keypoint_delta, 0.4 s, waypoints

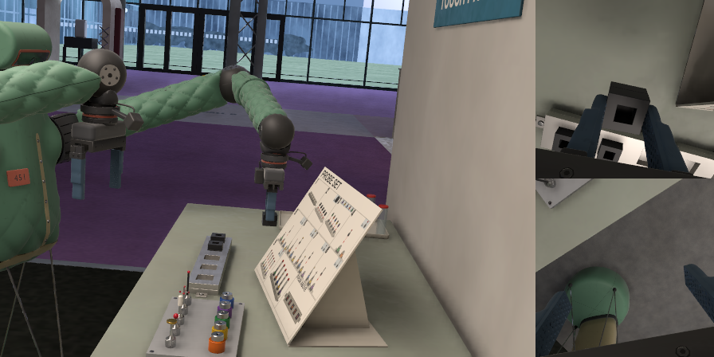R -293 281 1264, 0 100 0, -34 0 -94, 110. L 38 412 1703, 0 100 0, 6 0 -100, 35. Base. Camera 1375, 1 19 98, 100 -8 0

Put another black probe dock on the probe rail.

R500500500500501499500500499 L386534421495500509503500490
